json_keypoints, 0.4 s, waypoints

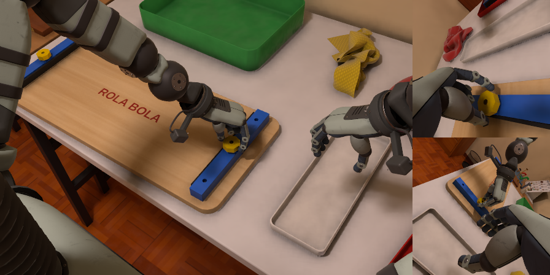R 488 -121 923, 0 0 -100, -2 100 0, 53, tips 12 6 104, 18 72 105, 3 72 105, -10 72 102. L 489 95 821, 2 -1 -100, -71 70 -2, 12, tips -7 -23 104, 29 -56 106, 5 -38 58, -9 -35 52. Base. Camera 39 -258 1485, 49 45 -75, 61 -79 -8
{"right": {"points": [488.5, -121.4, 1042.7, 489.1, -157.3, 922.5, 487.6, -84.3, 922.8], "thumb": [12.1, 6.4, 104.2], "index": [18.0, 72.1, 105.5], "middle": [3.1, 72.0, 105.2], "ring": [-10.4, 72.3, 102.4]}, "left": {"points": [487.0, 96.9, 940.5, 477.9, 106.4, 820.2, 500.3, 84.1, 820.9], "thumb": [-6.7, -22.7, 104.0], "index": [29.5, -55.7, 105.7], "middle": [5.1, -38.0, 57.9], "ring": [-8.6, -34.9, 52.0]}, "base": [0.0, 0.0, 0.000]}

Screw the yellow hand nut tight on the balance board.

{"right": {"points": [488.6, -121.2, 1042.8, 489.1, -157.2, 922.7, 487.7, -84.4, 922.9], "thumb": [12.2, 6.5, 104.2], "index": [18.0, 72.0, 105.5], "middle": [3.1, 71.9, 105.3], "ring": [-10.4, 73.1, 101.5]}, "left": {"points": [487.0, 96.7, 940.4, 474.5, 109.5, 820.0, 503.6, 80.6, 820.9], "thumb": [11.8, -18.1, 104.4], "index": [12.5, -60.4, 105.4], "middle": [5.1, -38.1, 57.3], "ring": [-8.6, -34.9, 51.3]}}
